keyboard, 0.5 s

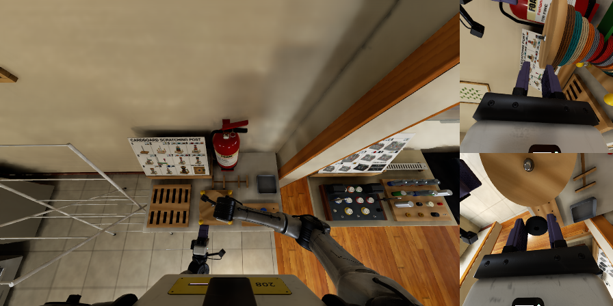R -18 768 11, 0 100 -1, 28 0 96, 37. L -124 823 -70, 9 0 100, 1 100 0, 24. Base. Head 0 69. Camera 1074, 0 93 36, 100 0 0

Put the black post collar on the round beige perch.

R> a68 f19 w18 e18 x5
